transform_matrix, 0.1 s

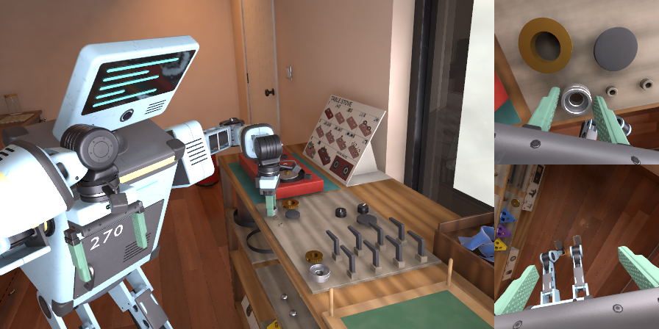R 352 -175 1110, 0 0 -100, 0 -100 0, 110. L 279 426 925, 0 0 -100, 43 -90 0, 47. Base. Camera 929 -491 1479, -59 74 -33, 79 60 -8
right matrix: 1.000 0.000 0.001 0.352 0.000 -1.000 0.000 -0.175 0.001 0.000 -1.000 1.110; gripper: 0.110
left matrix: 0.902 0.432 -0.003 0.279 0.432 -0.902 -0.002 0.426 -0.004 0.000 -1.000 0.925; gripper: 0.047
base: 0.000 0.000 0.000

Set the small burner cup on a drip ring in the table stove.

left matrix: 0.902 0.433 -0.003 0.279 0.433 -0.902 -0.001 0.426 -0.003 0.000 -1.000 0.925; gripper: 0.027
